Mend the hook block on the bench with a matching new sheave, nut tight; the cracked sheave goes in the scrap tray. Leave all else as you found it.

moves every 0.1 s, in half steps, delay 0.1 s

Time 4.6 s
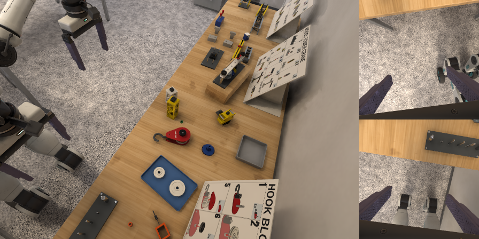C556 R415636302501600501459501409128e369601252 L424628403499600500458500409128e371581453

hold
R500494500 L500494500
R500480500e500482500 L500480500e500482500
R500464500e500464500 L500464500e500464500
R500454500e500454500 L500454500e500454500
R500452500e501454502 L500452500e499454498
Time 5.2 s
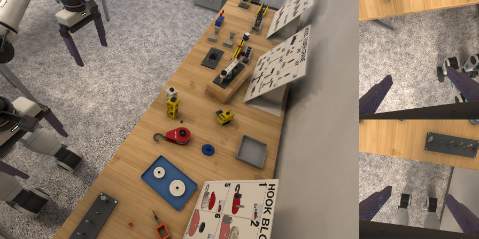C556 R414630302501600501459501409128e369597252 L424622403500600500458500409128e371576452

R500454500e499456503 L500454500e499456498
R500464500e500462500 L500464500e500462500
R500480500e499474496 L500480500e501474504
hold
hold
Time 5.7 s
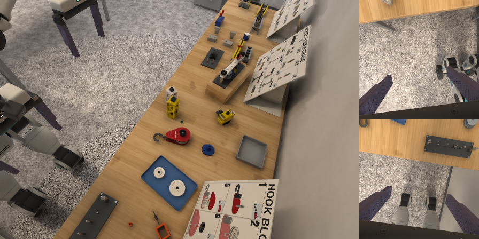C556 R414621302501600501459501409128e369586252 L424613403499600500458500409128e371565452

hold
hold
hold
B500500503
B501500510
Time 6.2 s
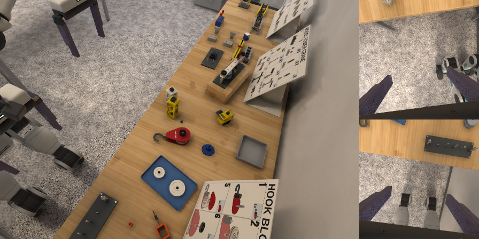C556 R415621302501600501459501409128e369586252 L424613403500600500458500409128e371565453

B502500520
B504500531
R501500502 L498500501 B505500540
B506500548
L499500503 B506500556
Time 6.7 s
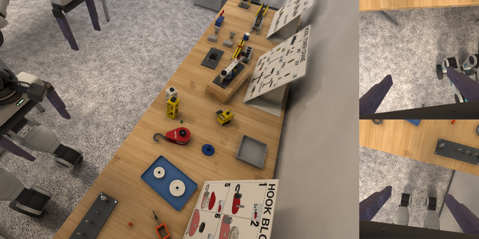C556 R420621313501600501469501405128e378586257 L417613414500600500468500405128e362566457

B507501563
B508501569
R499500503 B508501574
B508500577
B509500578
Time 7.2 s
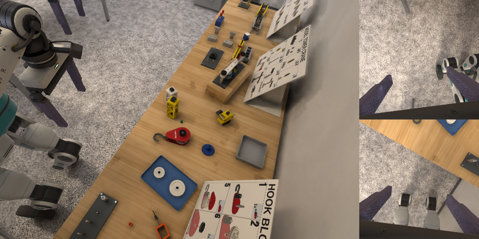C556 R426621341500600501494501400128e399586275 L398613438500600500494500400128e335566465

B509501579
L500500500 B509501578
B508501576
B508500573
B508500568
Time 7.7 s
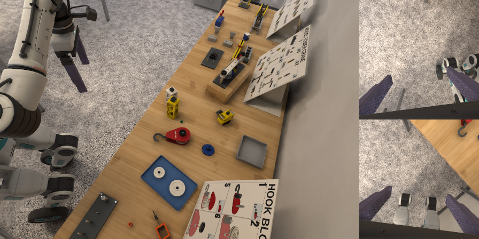C556 R425621374500600501524501403128e419586303 L369613458500600499523499403128e301566465

B507500562
B506501555
B505501547
R502500499 B505500539
L502500499 B503500530
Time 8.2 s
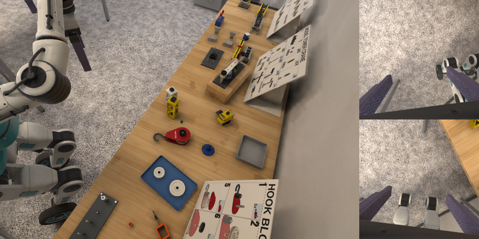C556 R418621396500600501544501410128e427586327 L346613467500600499543499410128e276566459

B502500519
B501500509
R502500499 L502500499 B504500502
B513500499
R502500499 L503500501 B526500499
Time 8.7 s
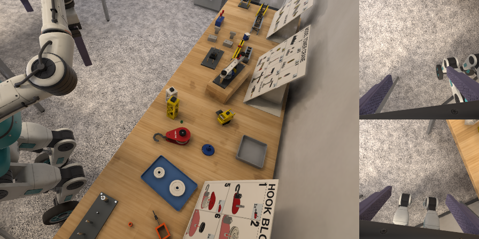C556 R417621401500600501549501413128e429586335 L341613468500600500548500412128e270566456

B538500500
B547500500
B554500500
B560500500
B563500500
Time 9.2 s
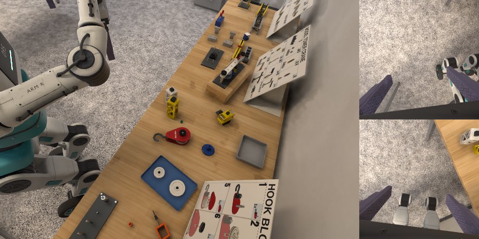C556 R438621413500600501549501413128e448586344 L363613480500600500548500412128e289565466

B564500499
B562500499
B559500500
B553500500
B545500500
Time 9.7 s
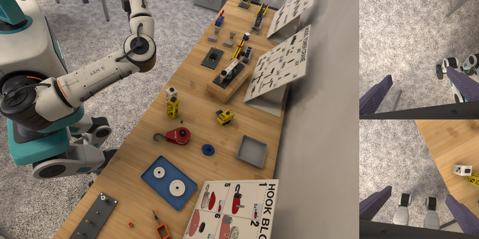C556 R468621429500600501548501412128e478586361 L393613497500600499548500412128e319565483

B534500500
B523500500
R497498499 B512500499
B503500497
B500500493
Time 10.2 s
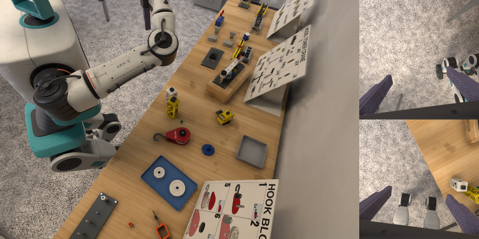C556 R481621436500600501548501412128e493586369 L406613504500600499547500412128e334565492

B501500486
B502500478
L503502501 B503500470
R501500497 B504500463
B504500457
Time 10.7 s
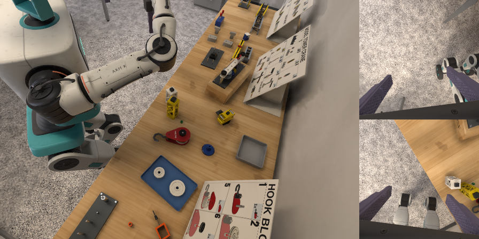C556 R485621429500600501541501409128e493586363 L416613502500600499540500408128e342565495

L503500501 B504500451
B505499445
B506499440
R502500499 B506500435
B506500431
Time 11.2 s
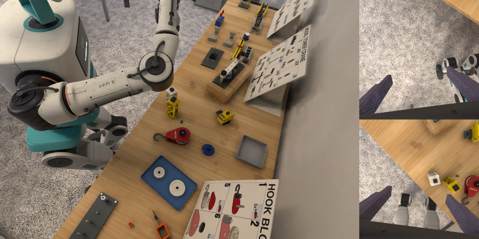C556 R497621409500600501521501402128e491586343 L445613495499600500521500402128e370565503

B506500427
B506499423
L502500499 B507499421
B507499419
B507500418
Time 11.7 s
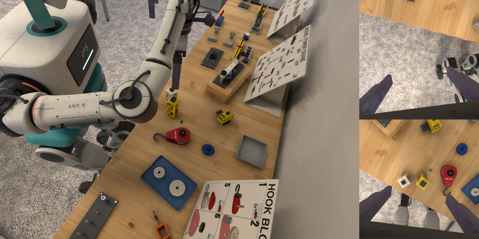C556 R506621377501600501492501400128e482586317 L480613475499600500492500400128e410565504

B507500417
B507500418
B507499418
B507499420
B507499422
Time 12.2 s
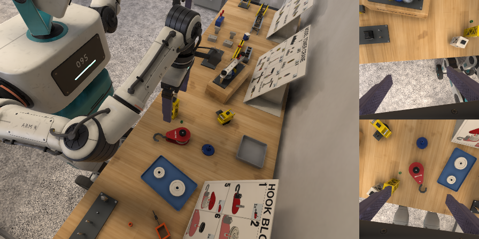C556 R505621342501600501462501408128e463586292 L511613443499600500461500408128e453565493

B506500425
B506500428
B506500432
B506500436
B505500441
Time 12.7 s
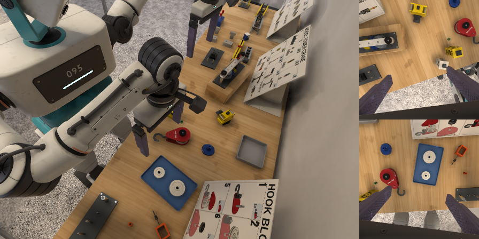C556 R495621313501600501438501422128e440586276 L528613408499600500437500422128e487565471

L498500501 B504499447
B504499453
B504500459
B503500466
R501500502 L501500502 B502500473
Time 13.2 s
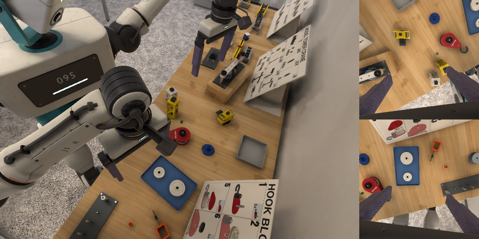C556 R483621295501600500424501435128e422586269 L534613382499600500424500435128e506565451

B502500480
B501500487
R503500501 L501500502
R501500502
hold
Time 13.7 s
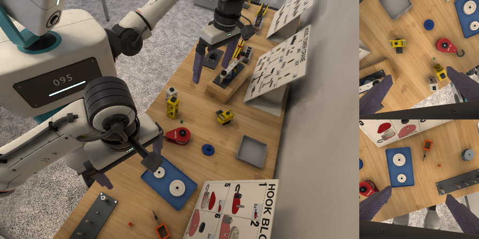C556 R480621291501600500421501439128e416586267 L535613375500600500420500439128e512565443

hold
hold
hold
R500504507499496498500
R503510515495490496493e496496498
R505518525493486493500e493486497
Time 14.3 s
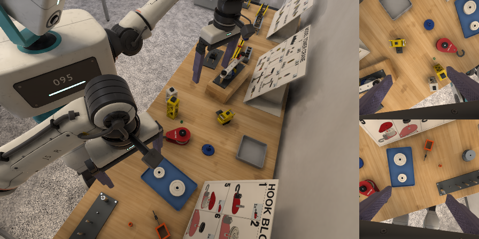C556 R480622292502600499422501437128e416587267 L535613375499600500420500439128e512565444

R505524533492482491487e493486497
R505526540490478490500e494486499
R508528543490476490494e497482502
R506530544489476488500e498492501
R507532546491476487494
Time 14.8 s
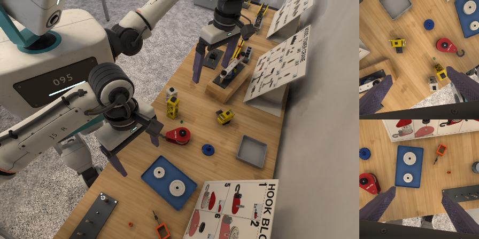C556 R482629302512599491436501423109e414583267 L535613375499600500420500439128e512565444

R507532546492474488500
R508528543494474487494
R508528543493476486500
R509530542493476486494
R512530545494476485500
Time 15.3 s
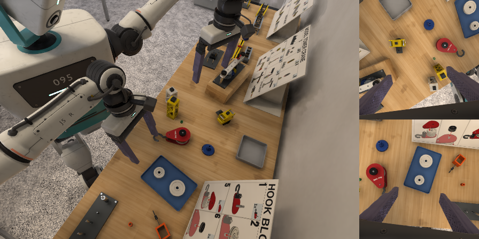C556 R484637314527595487456501410091e416585268 L535613375499600500420500439128e512565444

R510530546494476485494
R508530548494474485500
R508530548497474485494
R510530546499476484500
R509530549499476484494
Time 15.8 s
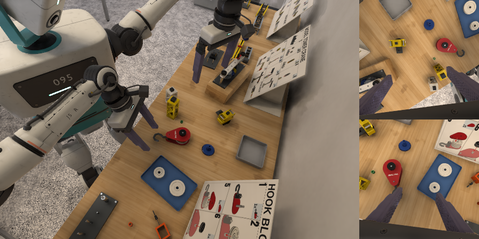C556 R486646327543590491479501402079e418590269 L535613375499600500420500439128e512565444

R508532550499474484500
R508536550499474484495
R510546546499476484500e507528503
R509554542500480486500e508532504
R510558532500484490500e507532503
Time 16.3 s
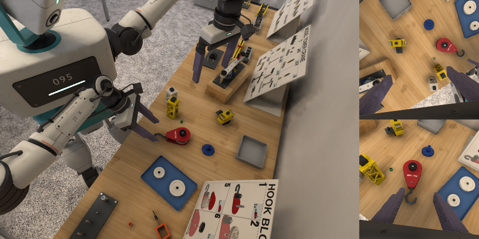C556 R489656340557582502502500400068e421597271 L535613375499600500420500439128e512565444

R507556522501490494500
R505544511502494496500
R501528504
R500516500
hold
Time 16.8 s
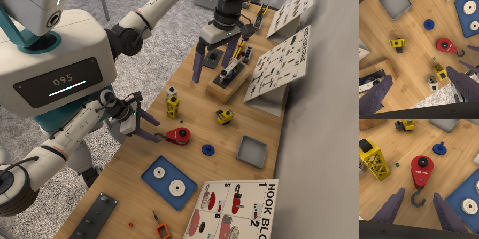C556 R490668344561579507509501400068e422605272 L535613375500600500420500439128e512565444

hold
hold
R500506500500500500496
R503514501500500500492
R504524499
R507530500500500500488
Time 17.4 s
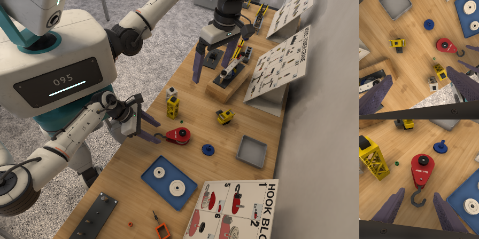C556 R491671344561579507509501400066e422607272 L535613375500600500420500439128e512565444

R507532500
R507530500
R504526499
R504518499
R501510502
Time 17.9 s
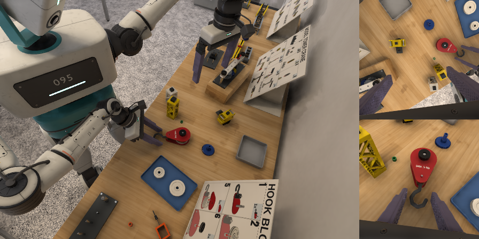C556 R492679344561579507509501400056e422612273 L535613375500600500420500439128e512565444

R500504500500500500497
hold
R500500500500500500497
hold
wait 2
R500500500500500500492
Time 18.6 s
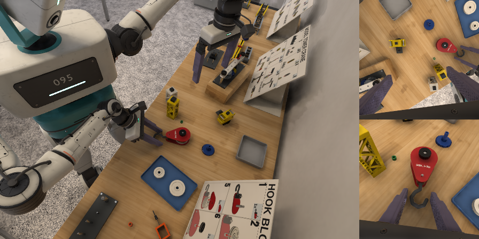C556 R492680344561579507509501400053e422613273 L535613375500600500420500439128e512565444

hold
R500500500500500500492
hold
hold
hold
R500500500500500500492
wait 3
L501502502500502500500
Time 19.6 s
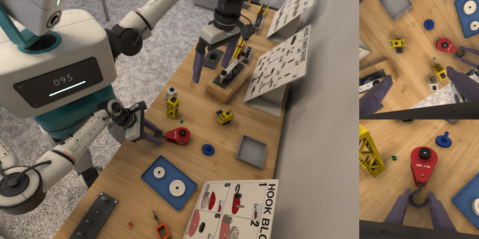C556 R492680344561579507509501400042e422613273 L535613375500600500420500439128e512565444

L502506503498508501500
L502510506498514501500e500510507
L502512506498518501500e498508508
L500516507497524502500e502518511
L501520509496530505500e505524511
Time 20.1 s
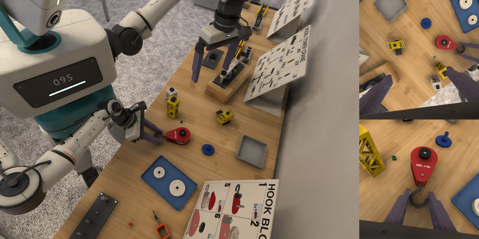C556 R492680344561579507509501400042e422613273 L535616377498600499414498449128e512568445

L503524508496536505500e505526511
L502528506495540503500e505530511
L499532506494546502500e508536509
L497534502494552502500e510538508
L496536498492558503500e512542507
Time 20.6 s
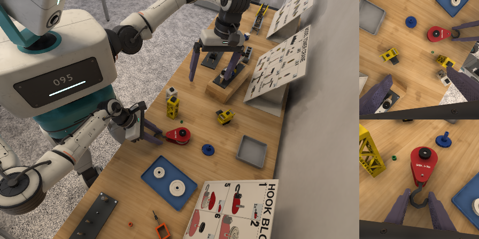C556 R492680344561579507509501400042e422613273 L536623378493600495401493486128e514576448

L493540493491562504500
L489540488491568501500
L488540482490572500500e519546492
L485540479488576501500e519548492
L485538474487580499500e521546485
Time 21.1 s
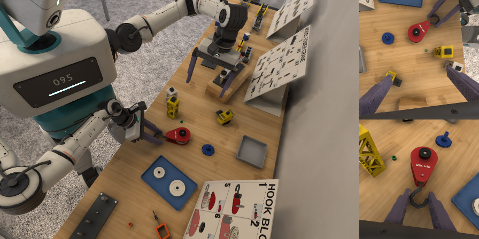C556 R492680344561579507509501400042e422613273 L533634375487599492413493549128e518588448

L481536469488582496500e523540480
L478534464488584496500e524536474
L477530463487586495500e524532471
L477528463488588493500e522530468
Re502498499 L477524463489586491500e522522465
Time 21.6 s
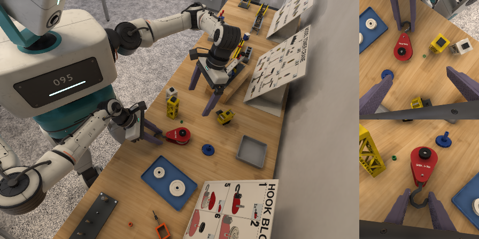C556 R492680344561579507509501400042e422613273 L528644366484598492475504597128e524599442

L478520461489584491500e524516464
L478514461489586491500e523512463
L478514464492582491500e522506461
L480512468493578490500e520500465
L482508471495574489500e517500464
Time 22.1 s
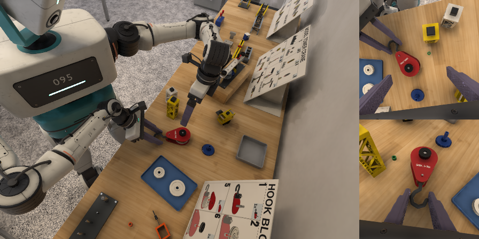C556 R492680344561579507509501400042e422612273 L522648355487599495553511584128e530604431

L485506474495568489500e514498464
L486506476498562489500e513494467
L488504479499556491500e511492470
L491502484499550491500e508492473
L492502488500544493500e508492483
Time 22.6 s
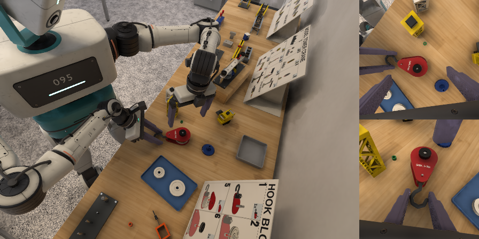C556 R492680344561579507509501400042e422612273 L518650348495600499592505538128e534602422

L495502489501536494500e506492481
L496500491499528496500e504494485
L497500492501520497500e505496489
L498500497501512497500e500498493
hold
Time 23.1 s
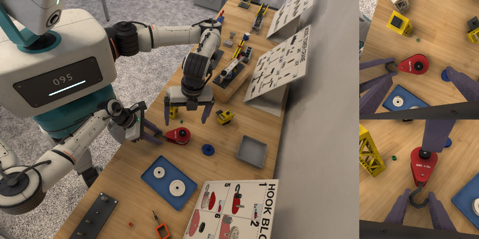C556 R492680344561579507509501400042e422612273 L516650346500600500599500511128e535601417

hold
L500508500500498500492
L500518500500500500477
L500528500
L497534499500500500460
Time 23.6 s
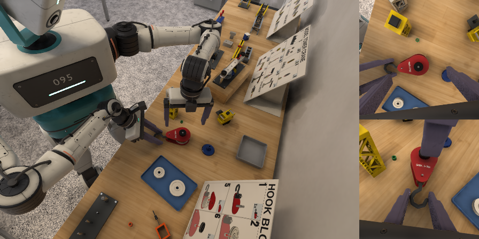C556 R492680344561579507509501400042e422612273 L516653346501600500600499510128e535601417

L498540501500500500464
L500544500500500500467
L500546500
L498546501498500501484
L498542501
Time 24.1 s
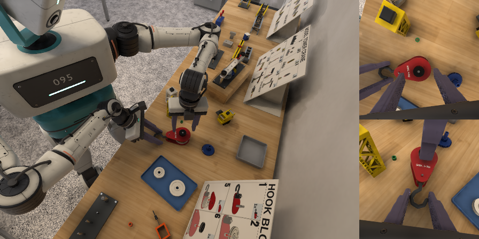C556 R492680344561579507509501400042e422612273 L516665346500600500600500510057e535605418

L498538501500500500493
L500530500
L500520500
L501510502
hold
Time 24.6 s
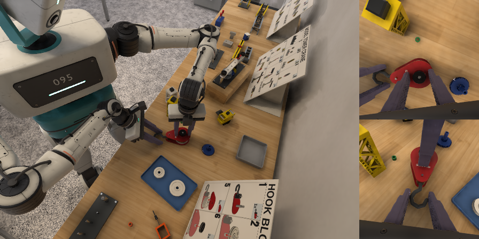C556 R492680344561579507509501400042e422612273 L516673346500600500600500510044e534607419

L500500500
hold
L500500500500500500494
hold
L499500498
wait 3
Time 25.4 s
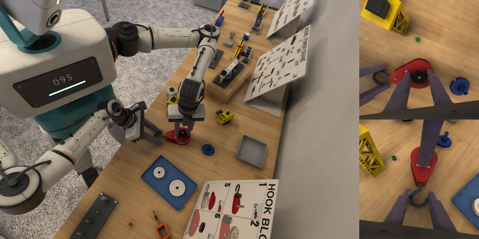C556 R492680344561579507509501400042e422612273 L516673346500600500600500510038e534607419

L500500500500500500462
hold
hold
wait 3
L500500500500486500500
L500500500500472500500
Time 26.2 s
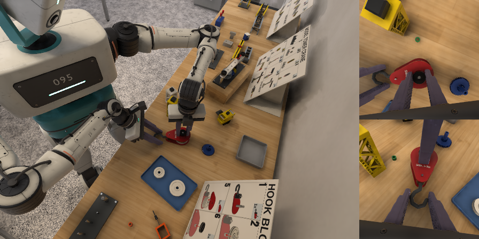C556 R492680344561579507509501400042e422612273 L516673346500600500600500510028e534607419

L502500499500456500500
L502502499500442500500e501492502
L502502499500430500500
L502502499500424500500
L502500499500424500500
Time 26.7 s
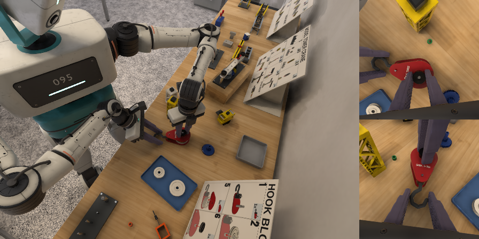C556 R492680344561579507510501400042e422612273 L516673346500600500586500551028e535606419

L502500499500424500500
L502500499499424498500
L503500501500424500500
L503502501500430500500
L503502501500438500500
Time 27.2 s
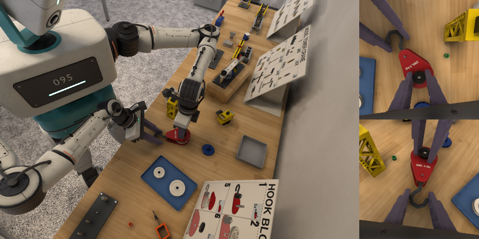C556 R492680344561579507509501400042e422612273 L516673346500600500530500595028e534607419

L503502501500452500500
L503502501502466499500
L503502501502482499500
L503502501500494500500
hold
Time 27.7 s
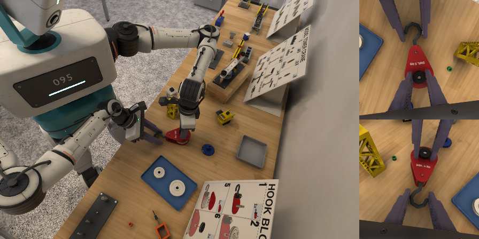C556 R493680344561579507509501400042e422612273 L516673346500600500491500600028e534608419

hold
L503502501502474499500
L501502502502446499500
L501502502500426500500e499496503
L501502502500414500500
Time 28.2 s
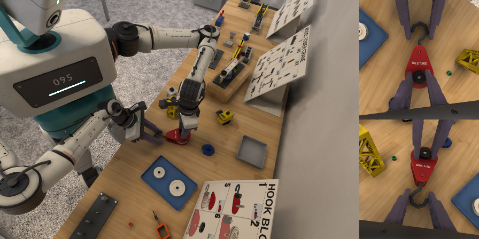C556 R493680344561579507509501400042e422612273 L516673346500600500470500596028e534608419

L501502502502408499500
L501502502502406499500
L501502502500406500500
L501502502500406500500
L501502502502406499500e502496499
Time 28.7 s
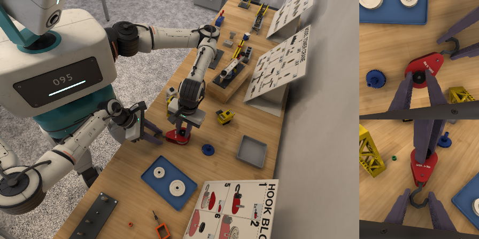C556 R493680344561579507509501400042e422612273 L516673347500600500408500540028e534608419

L499502503501408502500
L499502503500408500500
L499502503502406499500
L499502503501406502500
L499502503501406502500
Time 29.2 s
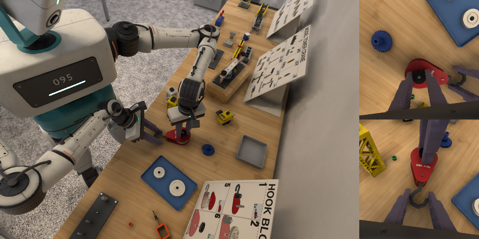C556 R493680344561579507510501400042e422612273 L516673347500600500411500454028e534608419

L498502501500406500500
L498500501500408500500
L498500501501408502500e501496502
L500500500501406502500
L500500500500406500500
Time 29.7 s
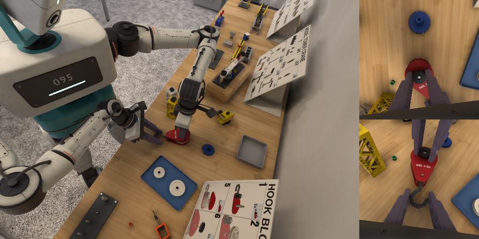C556 R492680344561579507510501400042e422612273 L516673346500600500480500402028e534608419

L499500498500408500500
L499500498500408500500
L499500498500408500500
L500500500498420501500
L500500500498436501500e499492503
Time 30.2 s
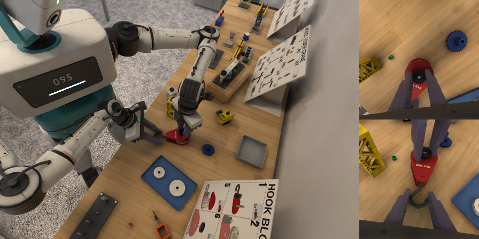C556 R492680344561579507509501400042e422612273 L516673346500600500563500422028e534609419

L500500500500462500500
hold
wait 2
L500500500500500500515
L500500500500500500512
hold
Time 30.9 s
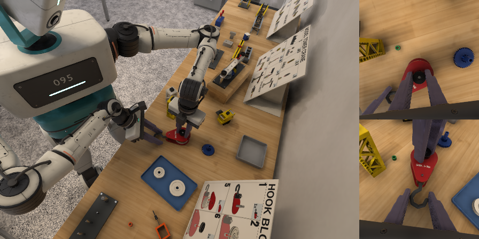C556 R492680344561579507510501400042e422612273 L516673346500600500583500445028e534608419

hold
hold
hold
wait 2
L500500500500528500500
L500500500500560500500
